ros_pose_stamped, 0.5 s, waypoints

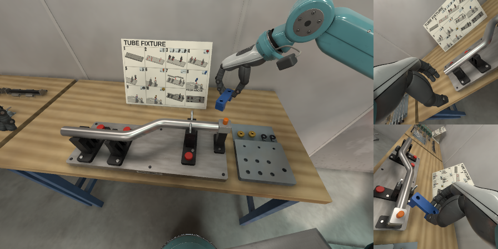R 496 -203 1079, 1 -1 -100, 68 73 0, 20, tips 15 29 124, 23 65 125, 6 64 126. L 399 361 1097, 0 0 -100, -98 17 0, 50, tips 15 -14 125, 24 -80 126, 7 -79 125. Base. Camera 155 -13 1337, 66 -11 -75, -17 -99 0
right_pose: {position: {x: 0.4958, y: -0.2033, z: 1.0794}, orientation: {x: 0.367, y: 0.930, z: -0.001, w: 0.005}}
right_gripper: {position: 0.0205}
right_thumb: {thumb_x: 0.0149, thumb_y: 0.0289, thumb_z: 0.1244}
right_index: {index_x: 0.0231, index_y: 0.0647, index_z: 0.1254}
right_middle: {middle_x: 0.0056, middle_y: 0.0640, middle_z: 0.1261}
left_pose: {position: {x: 0.3989, y: 0.3614, z: 1.0970}, orientation: {x: -0.643, y: 0.766, z: 0.000, w: 0.002}}
left_gripper: {position: 0.0501}
left_thumb: {thumb_x: 0.0152, thumb_y: -0.0141, thumb_z: 0.1246}
left_index: {index_x: 0.0236, index_y: -0.0796, index_z: 0.1259}
left_middle: {middle_x: 0.0066, middle_y: -0.0790, middle_z: 0.1254}
base: {forward: 0.0000, left: 0.0000, turn_left: 0.000}

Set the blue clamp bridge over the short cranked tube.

right_pose: {position: {x: 0.4908, y: -0.0985, z: 1.0627}, orientation: {x: 0.165, y: 0.986, z: 0.000, w: 0.002}}
right_gripper: {position: 0.0058}
right_thumb: {thumb_x: 0.0158, thumb_y: 0.0498, thumb_z: 0.1175}
right_index: {index_x: 0.0220, index_y: 0.0550, index_z: 0.1225}
right_middle: {middle_x: 0.0054, middle_y: 0.0527, middle_z: 0.1218}
left_pose: {position: {x: 0.3989, y: 0.3615, z: 1.0969}, orientation: {x: -0.643, y: 0.766, z: 0.000, w: 0.002}}
left_gripper: {position: 0.0504}
left_thumb: {thumb_x: 0.0153, thumb_y: -0.0143, thumb_z: 0.1246}
left_index: {index_x: 0.0236, index_y: -0.0798, index_z: 0.1259}
left_middle: {middle_x: 0.0065, middle_y: -0.0791, middle_z: 0.1254}
base: {forward: 0.0000, left: 0.0001, turn_left: 0.000}
